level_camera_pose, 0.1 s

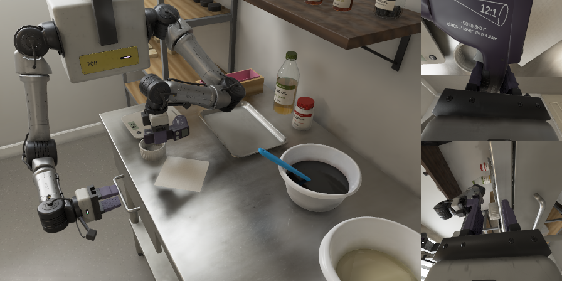R -280 776 761, 89 3 46, -3 100 -1, 38. L -162 687 948, 0 100 0, 31 0 -95, 33. Base. Camera 790, 1 60 80, 100 -1 0
R430694440589503546497600499038 L459672487500600500531500405033 B500500500

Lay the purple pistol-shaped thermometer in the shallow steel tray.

R430696440589503546497600498038 L459672487500600500531500405000
